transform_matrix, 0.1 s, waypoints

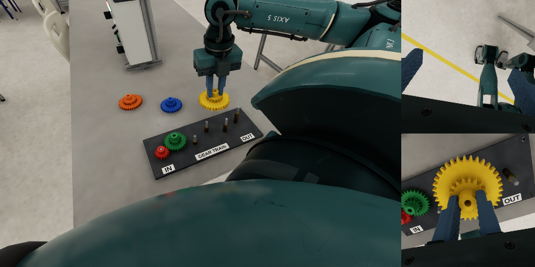R 330 -390 147, 0 0 -100, -51 -86 0, 21. L 376 347 338, 0 0 -100, 0 -100 0, 110. Base. Head -48 52. Camera 81 -56 475, 42 -46 -78, -74 -68 0
right matrix: 0.861 -0.508 -0.003 0.330 -0.508 -0.861 0.002 -0.390 -0.004 0.000 -1.000 0.147; gripper: 0.021
left matrix: 1.000 0.001 0.000 0.376 0.001 -1.000 0.001 0.347 0.000 -0.001 -1.000 0.338; gripper: 0.110
base: 0.000 0.000 0.000
head: -0.829 0.900

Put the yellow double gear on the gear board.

right matrix: 0.855 -0.518 -0.003 0.322 -0.518 -0.855 0.007 -0.336 -0.006 -0.004 -1.000 0.149; gripper: 0.017
left matrix: 1.000 0.001 0.001 0.376 0.001 -1.000 0.000 0.347 0.001 0.000 -1.000 0.339
head: -0.826 0.901
